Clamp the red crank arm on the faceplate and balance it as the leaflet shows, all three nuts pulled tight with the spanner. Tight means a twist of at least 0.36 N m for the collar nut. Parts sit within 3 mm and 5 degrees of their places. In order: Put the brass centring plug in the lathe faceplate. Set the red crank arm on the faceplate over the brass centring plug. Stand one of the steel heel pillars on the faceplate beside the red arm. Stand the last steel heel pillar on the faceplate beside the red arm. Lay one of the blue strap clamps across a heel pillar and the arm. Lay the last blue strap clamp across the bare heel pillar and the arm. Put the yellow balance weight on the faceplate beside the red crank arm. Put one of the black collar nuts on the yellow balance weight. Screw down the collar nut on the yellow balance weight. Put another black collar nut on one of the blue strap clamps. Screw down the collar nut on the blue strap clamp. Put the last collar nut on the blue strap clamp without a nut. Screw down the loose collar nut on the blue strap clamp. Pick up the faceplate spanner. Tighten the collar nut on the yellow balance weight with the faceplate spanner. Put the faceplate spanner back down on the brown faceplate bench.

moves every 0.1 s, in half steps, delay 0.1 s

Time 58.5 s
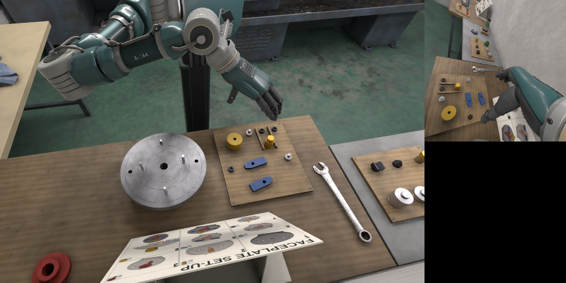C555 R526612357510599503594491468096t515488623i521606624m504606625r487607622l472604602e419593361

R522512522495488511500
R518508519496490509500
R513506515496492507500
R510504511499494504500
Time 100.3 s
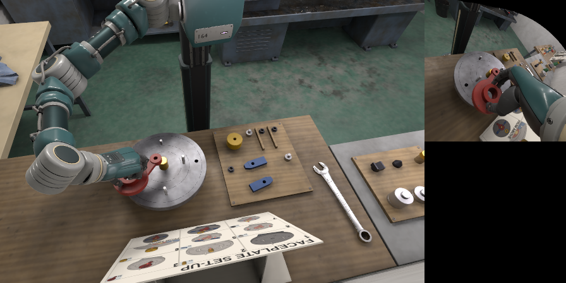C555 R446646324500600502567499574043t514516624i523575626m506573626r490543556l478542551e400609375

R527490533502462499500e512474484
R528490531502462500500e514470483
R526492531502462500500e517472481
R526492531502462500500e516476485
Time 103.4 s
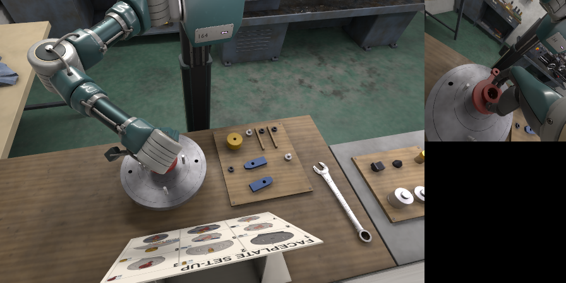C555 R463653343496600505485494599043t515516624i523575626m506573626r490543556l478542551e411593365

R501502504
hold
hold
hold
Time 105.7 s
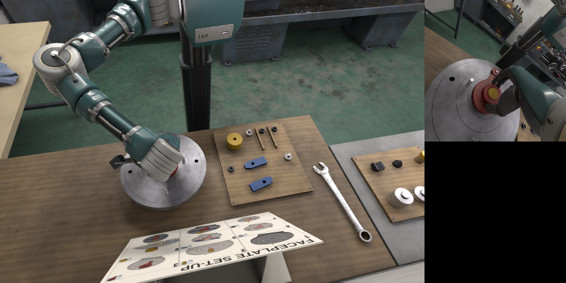C555 R463661344496600505485494599051t515512625i523579625m506577626r490543556l478541551e412595365

Rt500498500r500499504l501499504
Rr500499507l501498504
Rr500499505l501499503
R501496502r500499503
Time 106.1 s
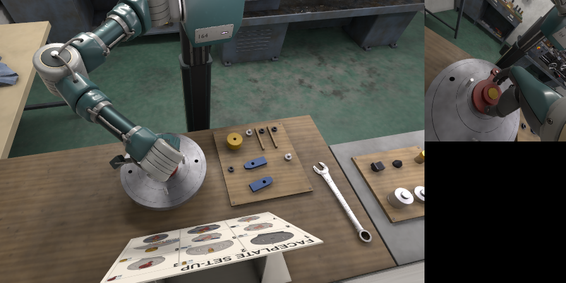C555 R463661344496600505485494599064t515507625i523586625m506586626r490541562l479539556e412595365

R501480502r500500502l500500502
R505464505r500500501
R516450512499498496500
R528448521500496490500
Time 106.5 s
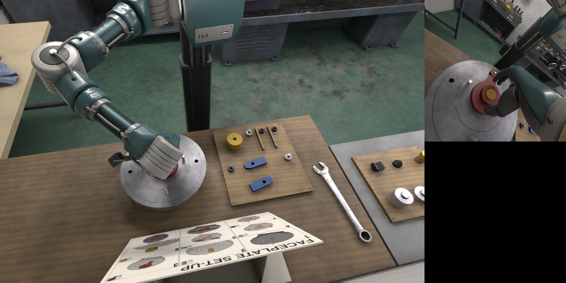C555 R464656344496600505485494599064t515507625i523586625m506586626r490540566l479539559e411593365

R551468535502492482500e505494497
R572496545504490476500e512502493
R582516552504488474500
R584524554506488473500
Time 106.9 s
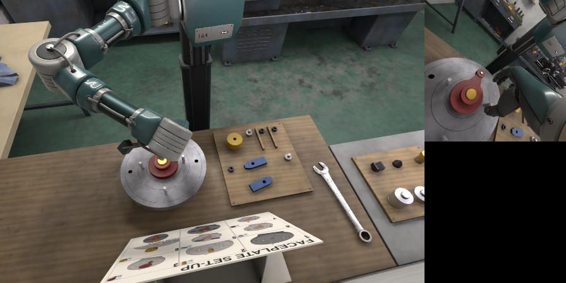C555 R474651350508600506479496598064t515507625i523586625m506586626r490540566l479539559e412592365

R584528554507488471500
R584530554507488471500e529530488
R584530554507486471500e531528489
R584530553509486471500e538534488
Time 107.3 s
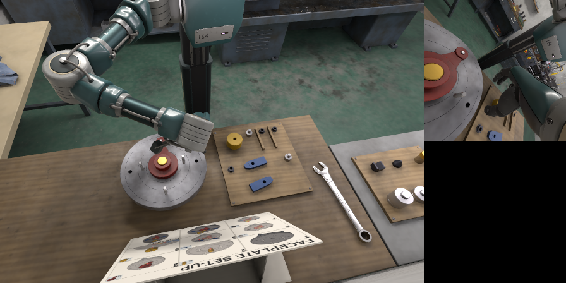C555 R493657362527596512469496595064t515507625i523586625m506586626r490540566l479539559e418599362

R584530553508488473500e542540489
R585528551508488473500e547544491
R587528551511488472500e549544493
R585528551511488472500e552546496
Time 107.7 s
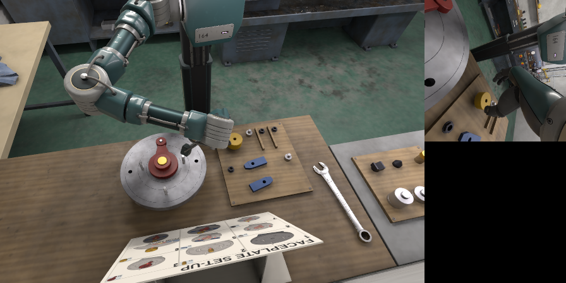C555 R512663373544587522459498591064t515507625i523586625m506586626r490540566l479539559e428606359

R580528552510488474500e554546498
R573528548510488476500
R559520536508490481500
R541512526505494487500
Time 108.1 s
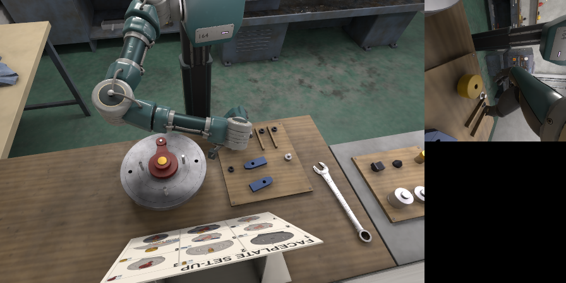C555 R530669384557575533450499587064t515507625i523586625m506586626r490540566l479539559e440616359

R521506515
hold
R500500502500500500500
hold
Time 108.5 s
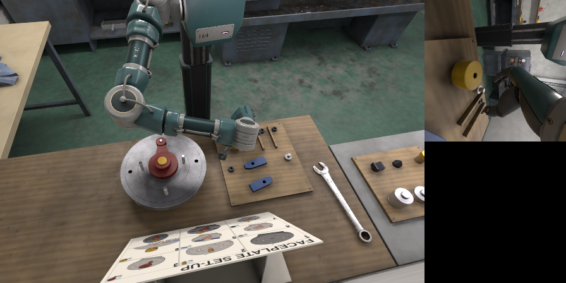C555 R536670387560571537448500585064t515507625i523586625m506586626r490540566l479539559e444620360

hold
Rt500498500i499503500m500495498
Rt500492501i497509501m499481490
R501500502t500486499i494512500m499462470
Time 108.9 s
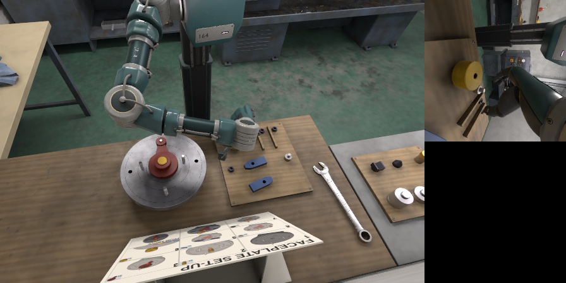C555 R535671387560571537448500585064t515506625i523588626m506583624r490540566l479539559e444620360

Rt501484498i494515498m500465456
Ri495510498m501480462
Rt500494499m501495480
Rm501499493
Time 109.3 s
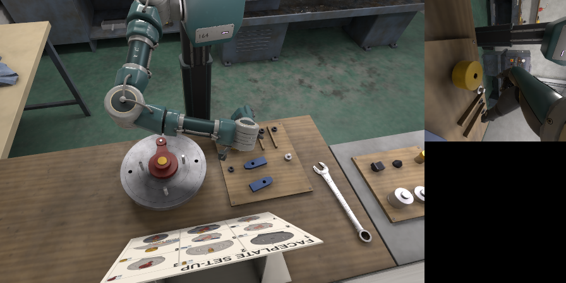C555 R535671387560571537448500585070t515488623i516605624m506544578r490540566l479539559e444620360

Rm500500498
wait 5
R501504502t500503501i500494502
R501506502t500508502i500487502
R500508502t500513501i500484501
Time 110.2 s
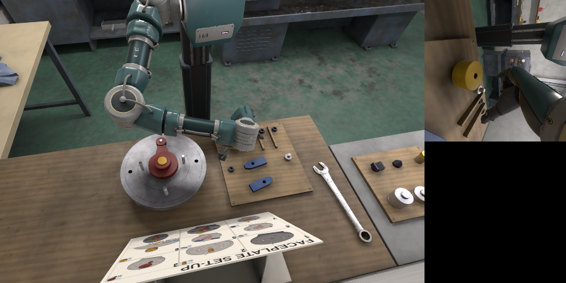C555 R535671387560571537448500585068t515489623i515602625m506544574r490540566l479539559e444621360

R500508502t500512500i500488500
R500510502t500510499i500490499
R501510502t500510500i500488500
R501510502t500513500i500488500
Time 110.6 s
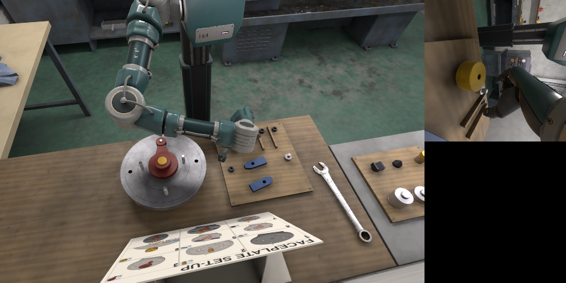C555 R535673387560571537448500585046t515503624i515586625m506544574r490540566l479539559e444621360

R501514502t500513500i500494500
R501522502t500510500i500495500e506504501
R501530504t500499500
R501530502t500503500i500491499m500500498r500500498l500501499
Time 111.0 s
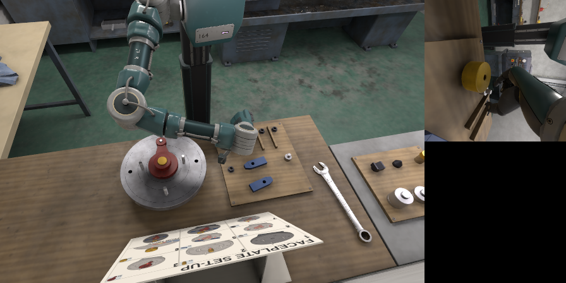C555 R535676387560571537448500585026t515518624i515575625m506544574r490540566l479539559e445623360

R500528502t500502500i500498500m501500500r500499500l500500501
R500516502t500504500i500498500m500500501r500499500
Rt501509499i501494499m500500499r500500499l501500499
Rt500502500i500502500m500500501r500501500l501500500
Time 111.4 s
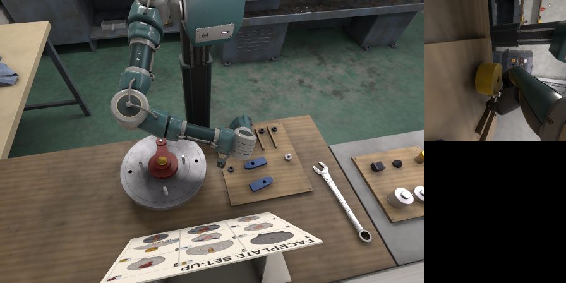C555 R535682387560571537448500585022t515520624i515571625m507543574r490540566l478539559e445625361

Rt500501500i499500500
Rt499503501i499498501m500500501r500500501l500500501
Rt500504500i500497500
Rt500505500i500495500
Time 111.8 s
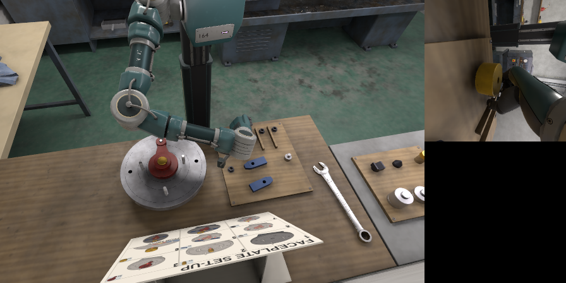C555 R535682387560571537448500585017t515524624i515569625m507543574r490540566l479539559e445625361

R501500502t500506500i500495500
Rt500505500
Rt500500499i500499500
Rt501505498i501494498m500500499l500500499
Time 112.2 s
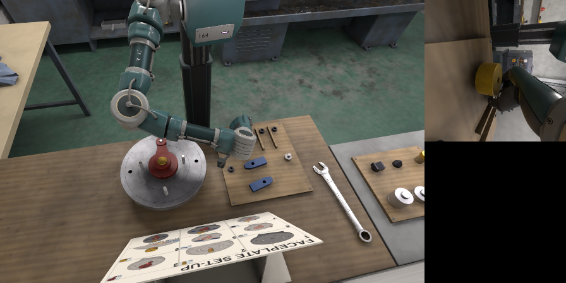C555 R535682387560571537448500585010t515529625i515565626m506543574r490540566l479539560e445625361

Rt501511497i502489497m500500497r500500497l500500498
Rt501515496i502486495l501500497
Ri502487496m500500497r500500497
Ri502486496m500500497r500500497l501501497
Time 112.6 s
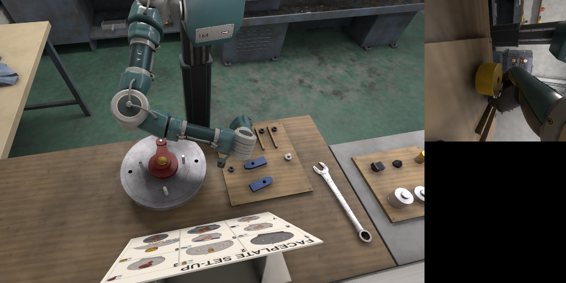C555 R535682387560571537448500585008t515530624i516563625m507543572r490540564l479539558e445625361

R501498502i502487496m500500497r500500497
R501494502m500500497r500500497l500500498
R501490502m500500497r500500497l500500498
R501484502
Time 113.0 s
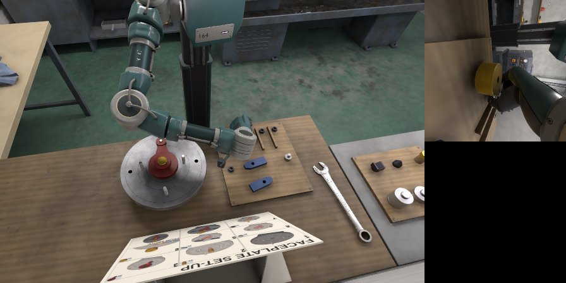C555 R535681387560571537448500585008t515530624i516563625m507544568r490540560l479539554e445625361

R500482502m500500497r500501498l500501498
R500478502
R501476502
R501484502m500501498r499501499l500501499
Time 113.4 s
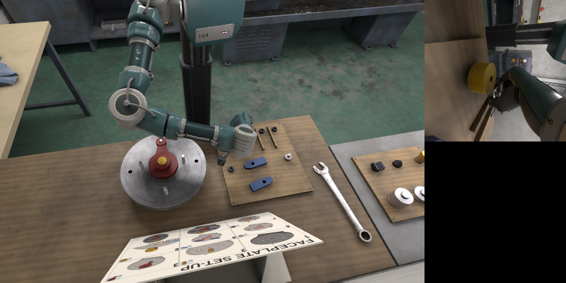C555 R535677387560571537448500585008t515530624i516563625m507544565r491541558l479540552e444623361

hold
hold
Rr500501499l500501499
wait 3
R502500500
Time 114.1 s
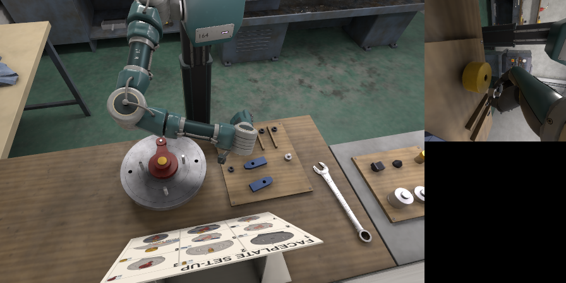C555 R535676387560571537448500585009t515530624i516563625m507545563r490542556l478542551e444623361

hold
R501500502
hold
R502492500498504501500e499488496
R507478497496512507500e496476491
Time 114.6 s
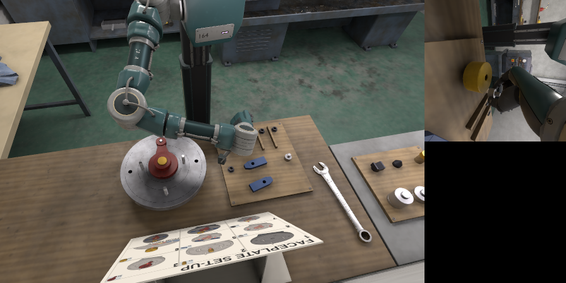C555 R535676387560571537448500585009t515530624i516563625m507545563r490542556l478542551e444623361

R510474494493522513500
R512482493492528517500
R514490491492530519500
R515496489493530521500
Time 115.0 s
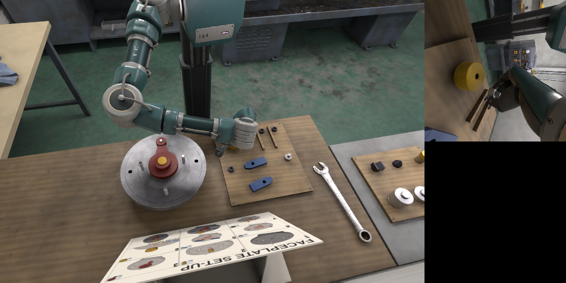C555 R537672385558577525461500592009t515530624i516563625m507545563r490542556l478542551e443618359

R515498489495530521500
R517496490495532521500
R517496490495532519500e510472492
R515496487497532520500
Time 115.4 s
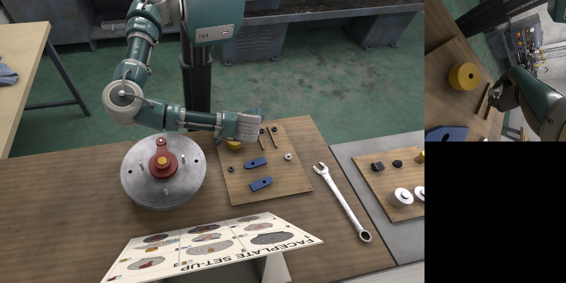C555 R540672381549587509483499599009t515530624i516563625m507545563r490542556l478542551e445614357

R515496487499532520500
R517498488499530520500
R519496488501530521500
R517496488503532521500
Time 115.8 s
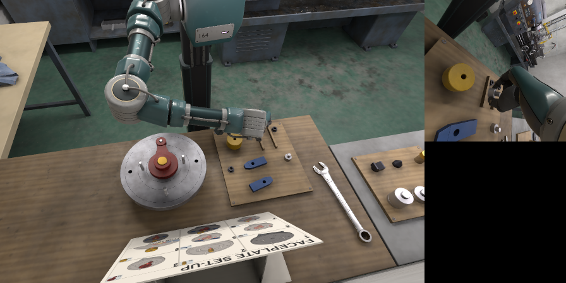C555 R543672377534594497510500600009t515530624i516563625m507545563r490542556l478542551e450608356

R517498488503532521500
R517498488503530521500e528478496
R517498488506530520500e530480497
R516496485508532518500
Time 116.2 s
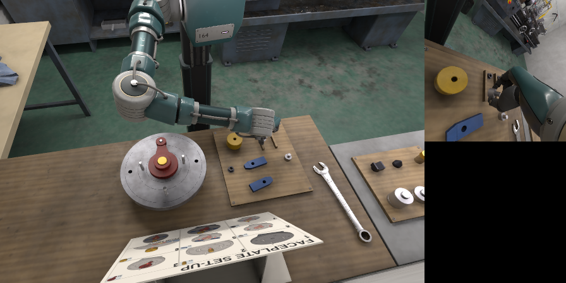C555 R546672374517598494533500595009t515530624i516563625m507545563r490542556l478542551e456604355

R516498485508532518500
R516498483508530518500
R516498483510530519500t503514496r500501500
R516498485512532517500
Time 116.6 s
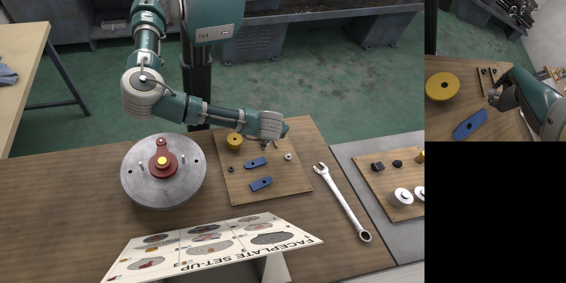C555 R548672370504600498552500586009t515530624i516563625m507545563r490542556l478542551e459603355

R516498485513532515500e522498501
R516500483513530515500e524494502
R517500481515530516500
R516500483515532514500
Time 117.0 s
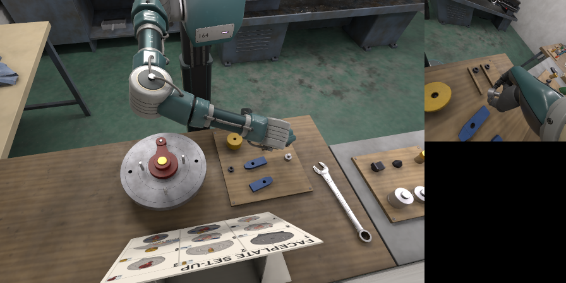C555 R551671367492599509570500571009t516530624i516563625m507545563r490543556l478542551e463602355

R514498483516532512500
R512498482516530512500
R514500483518530510500
R514500485518532510500t501514496
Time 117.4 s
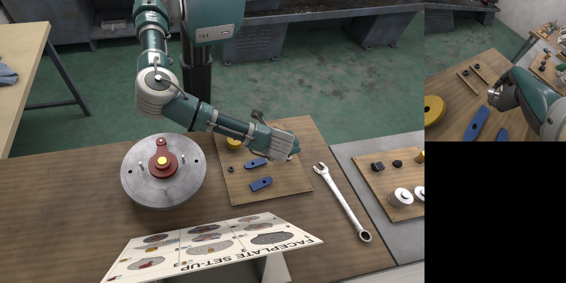C555 R554671362485595526586500550009t516530624i516563625m507545563r490543556l478542551e467604356

R512500482519532508500
R512500482519530506500e510510502
R512500484519532506500
R512498484519532506500
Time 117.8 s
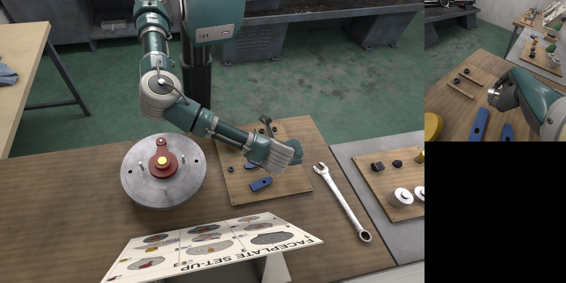C555 R557671359487589543596500529009t516530624i516563625m507545563r490543556l478542551e468606357

R510500482521532505500
R510502482520530501500e492536506
R510504484520530501500
R510506484520532501500
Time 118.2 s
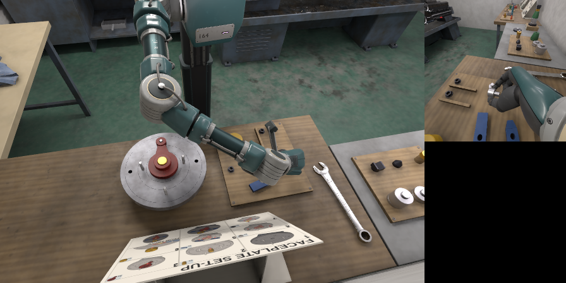C555 R559671356496582557600500508009t516530624i516563625m507545563r490543556l478542551e466610357

R512510484521532499500
R509522486519528498500
R509528488515524497500e497542514
R508532494511516498500e505542515
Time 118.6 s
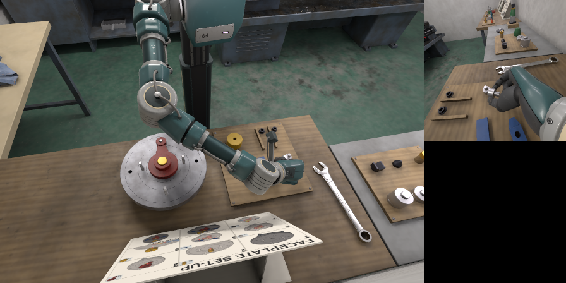C555 R562674352510572568599500485009t516530624i516563625m507545563r490543556l478542551e464617359

R502534499506510499500
R501530502
R501522502t500514496
R501510502
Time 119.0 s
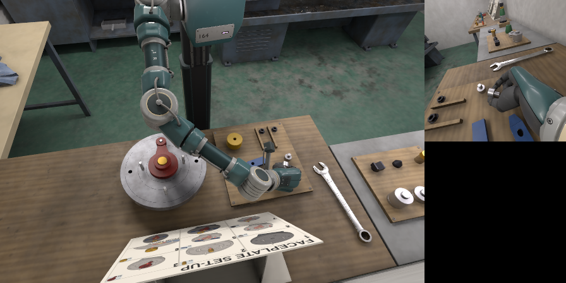C555 R563681351517568571597500477009t516530624i516563625m507545563r490543556l478542551e465624361

hold
hold
R500500502500500500500t501510497i501490497
Rt500504499i500497499
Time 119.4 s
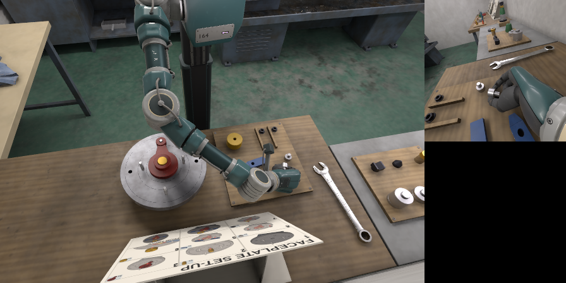C555 R563682351517568571597500477009t515530624i516563625m507545563r490543556l478542551e465624362

Rt500499500i500501500
Rt500499500i500501500
Rt500498500i500501500
Rt500498500i500502500
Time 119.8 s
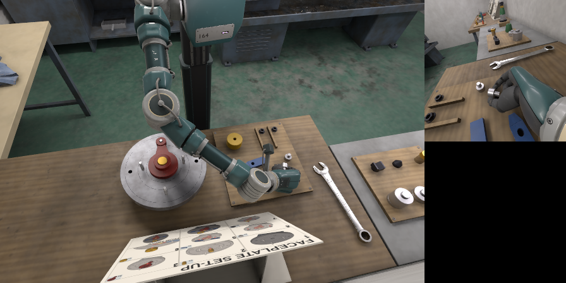C555 R563682351517568571597500477011t515528624i515565625m507545563r490543556l478542551e465625362

R501498504t500494500i500505500m500500502r500499501l500499501
Rt500494500i500506500m500499506r500498504
Rl501498505
Rm500500506r500499507l501499503
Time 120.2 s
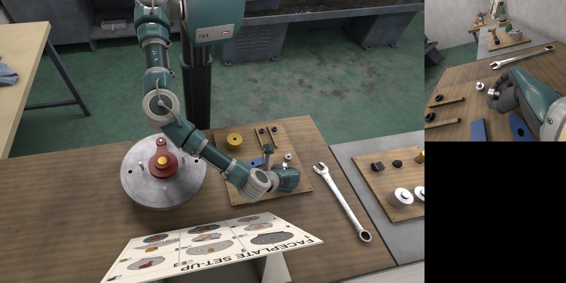C555 R563682351517568571597500477018t515523624i515570625m507544565r490542557l478541551e465625362

Ri500501500m499500506l501499506
Rr500500504
R501498502498500500500r500500502l500499504
R501496504487500503500m500500501r500500502
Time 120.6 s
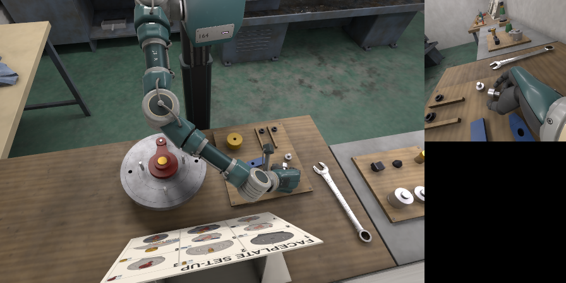C555 R563682351517568571597500477021t515521624i515572625m506543573r490541564l479540558e465625362

R501494506476500507500
R502492509468500507500
R502494509465500508500
R504492509463500510500
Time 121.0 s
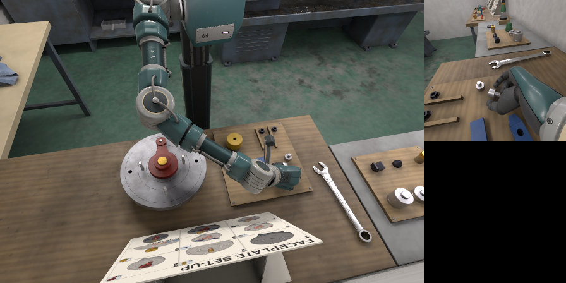C555 R563681351514581557597500477021t515521624i515573625m506543574r490541566l478539559e461617358

R504492509463502510500e498432483
R502494511463500508500e512426484
R502496511463500508500e523418489
R504496509463500510500e534416496
